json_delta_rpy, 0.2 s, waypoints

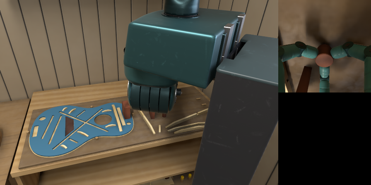R 341 -465 25, 0 0 -100, -87 -49 0, 25, tips 0 -21 135, 18 10 136, -18 10 136. Base. Camera -124 366 665, 47 -71 -52, -83 -56 0

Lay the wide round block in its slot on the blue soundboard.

{"arm": {"position": {"x": 0.0, "y": 0.0, "z": 4.0}, "grip": 0.07, "thumb": {"thumb_x": 0.0, "thumb_y": 4.7, "thumb_z": -3.0}, "index": {"index_x": -7.0, "index_y": -4.0, "index_z": -4.0}, "middle": {"middle_x": 8.1, "middle_y": -4.5, "middle_z": -5.0}}, "base": {"forward": 0.7, "left": 0.0, "turn_left": 0.0}}
